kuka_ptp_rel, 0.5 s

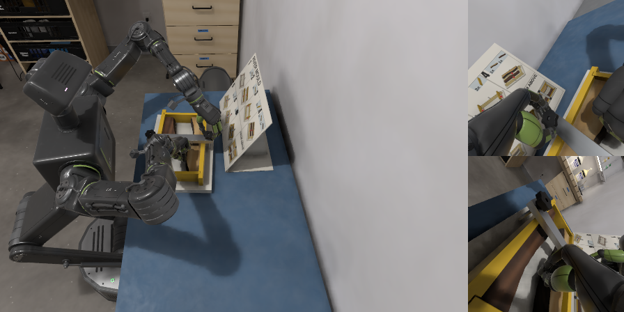R joints 126 34 -118 138 66 -39 36, 346 -22 47, 33 -8 -94, 23 97 0, 0, tips 15 51 122, 24 53 126, 5 38 117, -10 43 56, -22 42 51. L joints 122 34 -109 110 93 -50 37, 462 34 109, 0 0 -100, -74 67 0, 26, tips 17 -27 124, 23 -70 126, 6 -67 125, -10 -43 56, -22 -42 51. Torso joints 280. Base. Camera 334 -766 946, 18 61 -77, 97 -24 4

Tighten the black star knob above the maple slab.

R: PTP_REL {A1 0.18, A2 -0.01, A3 0.07, A4 0.01, A5 0.27, A6 -0.01, A7 -0.08}
L: PTP_REL {A1 -14.46, A2 -0.74, A3 14.26, A4 -16.43, A5 27.22, A6 -12.29, A7 -64.05}
L: GRIP(10.6)
L: SET_thumb({thumb_x 0.0, thumb_y -2.0, thumb_z -1.5})
L: SET_index({index_x 0.0, index_y 0.9, index_z -0.5})
L: SET_middle({middle_x -0.4, middle_y 1.4, middle_z -0.4})
SET_torso({t1 -0.9})
